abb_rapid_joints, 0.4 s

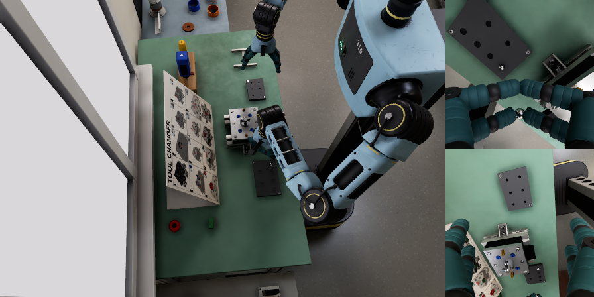R joints 10 74 -43 135 58 -72 -113, 301 -234 1030, 3 13 -99, -98 20 0, 112, tips 19 -66 131, 19 66 131, -19 66 131, -19 -66 131. L joints 38 32 -80 110 -138 87 32, 322 72 954, 0 1 -100, 72 -69 0, 0, tips 19 6 108, 19 -6 108, -19 -11 109, -19 11 109. Torso joints 918. Base. Camera 482 577 2106, -1 -41 -91, -100 8 -2
T_ROB_R: MoveAbsJ [9.8,74.4,-42.9,135.5,58.2,-72.5,-113.2], vmax, fine, tool0;
T_ROB_R: g_MoveTo 111.7;
T_ROB_R: Set_thumb [18.7,-66.1,131.3];
T_ROB_R: Set_index [18.6,66.0,131.3];
T_ROB_R: Set_middle [-18.6,66.2,130.9];
T_ROB_R: Set_ring [-18.6,-66.0,131.5];
T_ROB_L: MoveAbsJ [37.9,32.3,-80.3,110.1,-137.6,86.6,31.8], vmax, fine, tool0;
T_ROB_L: g_MoveTo 0.0;
T_ROB_L: Set_thumb [18.6,6.3,108.0];
T_ROB_L: Set_index [18.6,-6.2,107.8];
T_ROB_L: Set_middle [-18.6,-11.2,109.0];
T_ROB_L: Set_ring [-18.6,11.2,109.0];
Set_torso [918.3];
Set_base [0.0,0.0,0.0];

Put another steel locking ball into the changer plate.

T_ROB_R: Set_thumb [18.7,-66.5,131.3];
T_ROB_R: Set_index [18.6,66.3,131.2];
T_ROB_R: Set_middle [-18.6,65.7,131.4];
T_ROB_R: Set_ring [-18.6,-66.3,131.4];
T_ROB_L: MoveAbsJ [41.2,27.8,-82.1,106.5,-135.9,86.5,22.4], vmax, fine, tool0;
T_ROB_L: Set_thumb [18.6,4.7,106.9];
T_ROB_L: Set_index [18.6,-4.0,106.2];
T_ROB_L: Set_middle [-18.6,-5.8,105.9];
T_ROB_L: Set_ring [-18.6,5.8,105.8];
Set_base [0.0,-0.1,0.0];
